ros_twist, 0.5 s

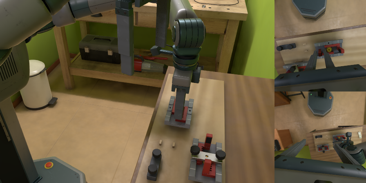R 596 89 351, 0 0 -100, 0 100 0, 128. L 625 254 82, 0 0 -100, -28 96 0, 28. Base. Camera 836 -337 608, -42 69 -59, 85 52 -1

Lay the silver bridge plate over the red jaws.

right_twist: {linear: {x: 0.000, y: 0.000, z: 0.000}, angular: {x: 0.00, y: 0.00, z: 0.00}}
right_gripper: {position: 0.128}
left_twist: {linear: {x: -0.001, y: 0.005, z: 0.067}, angular: {x: 0.00, y: 0.00, z: 0.00}}
left_gripper: {position: 0.028}
cmd_vel: {linear: {x: 0.000, y: 0.000}, angular: {z: 0.000}}
